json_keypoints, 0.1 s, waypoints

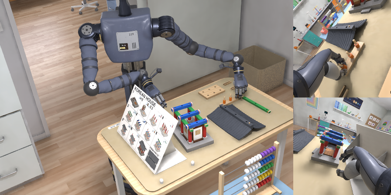R 329 171 120, 26 40 -88, 92 17 35, 31, tips 15 24 124, 24 70 126, 6 70 126, -10 40 66, -21 39 60. L 181 637 40, 0 -1 -100, -100 2 0, 11, tips 15 -33 124, 24 -59 125, 6 -59 125, -10 -41 61, -22 -40 56. Base. Camera 1990 133 1263, -84 -3 -55, 3 100 -9
{"right": {"points": [297.7, 122.9, 225.5, 304.9, 166.2, 110.9, 352.3, 174.8, 128.6], "thumb": [14.7, 23.7, 124.2], "index": [23.6, 70.0, 125.6], "middle": [6.3, 70.2, 125.5], "ring": [-10.0, 40.4, 66.2], "little": [-20.9, 38.7, 59.8]}, "left": {"points": [180.7, 637.7, 159.9, 165.3, 637.3, 39.9, 196.2, 636.7, 39.9], "thumb": [14.7, -33.4, 123.8], "index": [23.7, -59.4, 125.4], "middle": [6.0, -59.3, 124.8], "ring": [-9.7, -41.1, 61.0], "little": [-21.5, -40.3, 55.5]}, "base": [0.0, 0.0, 0.000]}

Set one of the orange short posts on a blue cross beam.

{"right": {"points": [297.6, 123.2, 225.5, 304.8, 165.5, 110.5, 352.7, 173.9, 128.3], "thumb": [13.9, 22.9, 124.3], "index": [23.6, 70.5, 125.6], "middle": [6.2, 70.2, 125.5], "ring": [-10.0, 40.5, 65.9], "little": [-21.5, 39.6, 58.9]}, "left": {"points": [181.1, 637.5, 167.4, 170.8, 636.8, 47.4, 190.8, 636.6, 47.4], "thumb": [15.3, -36.0, 123.2], "index": [23.8, -58.3, 125.1], "middle": [6.0, -58.6, 124.8], "ring": [-9.8, -40.3, 61.5], "little": [-21.4, -40.1, 54.7]}}
